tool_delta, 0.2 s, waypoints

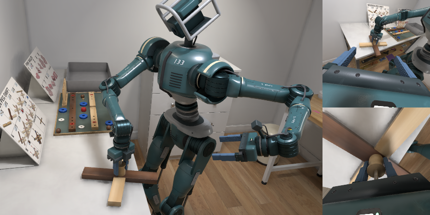R -102 748 886, 0 100 0, 66 0 75, 40. L 248 494 736, -86 37 36, 39 0 92, 110. Base. Camera 796, 4 44 90, 100 -10 0

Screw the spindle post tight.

R500500500500500500514 L500500500 B500500500
